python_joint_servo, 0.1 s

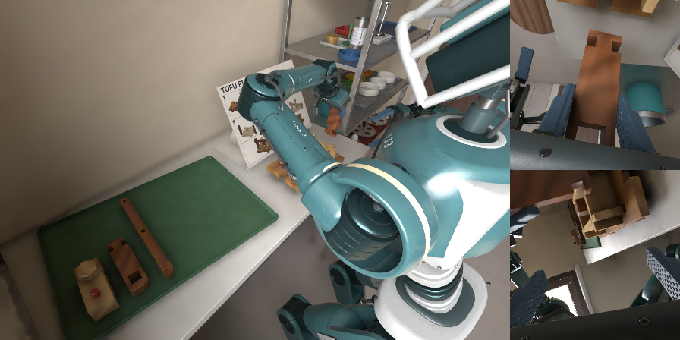R joints 132 118 -136 118 -40 68 -172, 317 -302 961, 27 91 -32, -6 -31 -95, 110. L joints 105 -3 -99 78 -67 47 166, 436 -224 1014, 5 -61 -79, 100 2 4, 44. Torso joints 350. Base. Camera -54 525 1448, 59 -48 -64, -61 -79 3
right.servo_j([2.296, 2.057, -2.380, 2.053, -0.703, 1.184, -3.007])
right.gripper.move(0.110)
left.servo_j([1.833, -0.051, -1.720, 1.356, -1.175, 0.818, 2.901])
left.gripper.move(0.044)
torso.move(0.350)
base.move(0.000, 0.000, 0.000)

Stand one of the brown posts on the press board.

right.servo_j([2.296, 2.059, -2.379, 2.055, -0.703, 1.184, -3.008])
left.servo_j([1.828, -0.067, -1.726, 1.344, -1.178, 0.811, 2.912])
left.gripper.move(0.034)
